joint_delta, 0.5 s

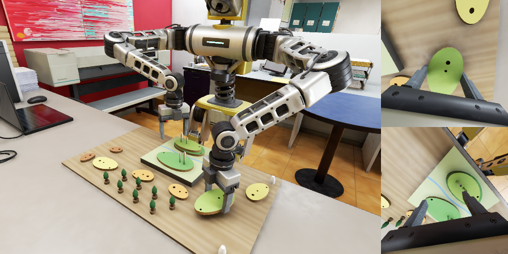R joints 86 22 -114 118 -105 70 42, 305 -48 109, 0 0 -100, -84 54 0, 84. L joints 84 41 -120 89 -95 56 25, 451 229 44, 0 0 -100, 44 90 0, 76. Torso joints 443. Base. Camera 894 417 496, -76 -50 -43, -56 82 4

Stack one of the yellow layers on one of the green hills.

R472608532372528490833497 L597422535655518593387490 T496 B500500500
